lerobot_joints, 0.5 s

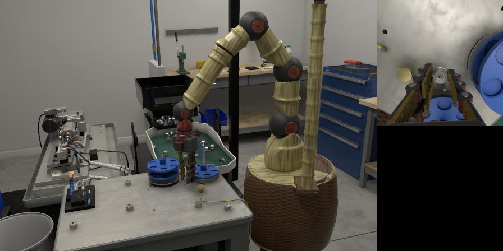R joints -15 -1 30 115 0 37 -42, 439 115 50, -1 0 -100, 84 -54 0, 26. Torso joints 156. Base. Camera 275 1406 690, 11 -95 -31, -99 -10 -4
{"j1.pos": -15.5, "j2.pos": -0.9, "j3.pos": 29.7, "j4.pos": 114.6, "j5.pos": 0.2, "j6.pos": 36.7, "j7.pos": -42.3, "grip.pos": 20, "t1.pos": 155.9, "forward.pos": 0.0, "left.pos": 0.0, "turn_left.pos": 0.0}

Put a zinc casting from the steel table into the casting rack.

{"j1.pos": -11.0, "j2.pos": -13.5, "j3.pos": 28.3, "j4.pos": 125.7, "j5.pos": 0.2, "j6.pos": 39.4, "j7.pos": -46.7, "grip.pos": 0, "t1.pos": 155.9, "forward.pos": 0.2, "left.pos": 0.2, "turn_left.pos": 0.0}
